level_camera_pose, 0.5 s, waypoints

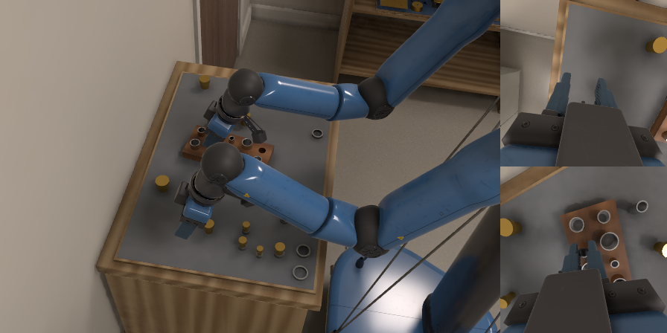R -55 996 879, -34 93 15, 40 0 91, 15. L -96 958 618, -34 94 5, 16 0 99, 40. Base. Camera 1070, 3 78 63, 100 -4 0
R486749470466593515540500591015 L476739405466594505516500599040 B500500500

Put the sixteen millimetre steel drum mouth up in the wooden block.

R487751469466593515540500591009 L476740405
